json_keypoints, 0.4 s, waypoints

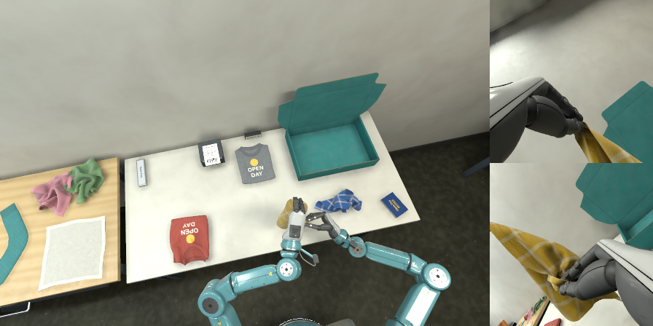R 628 -74 195, 12 99 12, 99 -12 2, 0, tips 14 39 125, 22 50 126, 3 48 126. L 659 -23 405, 84 -28 -47, -45 15 -88, 0, tips 15 -39 126, 21 -49 125, 4 -48 126. Base. Camera 399 162 1344, 43 -3 -90, -18 -98 -5
{"right": {"points": [613.2, -192.1, 180.6, 617.8, -72.6, 195.0, 637.6, -75.1, 195.5], "thumb": [14.5, 39.1, 125.4], "index": [21.6, 50.2, 125.6], "middle": [3.1, 48.3, 126.2]}, "left": {"points": [558.7, 10.6, 461.1, 654.7, -21.2, 395.7, 663.6, -24.2, 413.4], "thumb": [15.1, -38.5, 125.5], "index": [21.3, -49.4, 125.4], "middle": [3.7, -47.5, 125.9]}, "base": [0.0, 0.0, 0.000]}

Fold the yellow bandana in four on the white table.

{"right": {"points": [638.4, -204.1, 201.3, 625.4, -84.4, 199.8, 645.1, -83.9, 203.0], "thumb": [16.0, 52.7, 120.9], "index": [20.9, 43.1, 122.9], "middle": [4.0, 43.2, 123.5]}, "left": {"points": [560.6, 22.3, 457.3, 655.8, -10.1, 391.0, 664.9, -13.2, 408.8], "thumb": [16.1, -50.9, 121.7], "index": [20.4, -43.0, 123.0], "middle": [4.0, -44.3, 124.6]}}
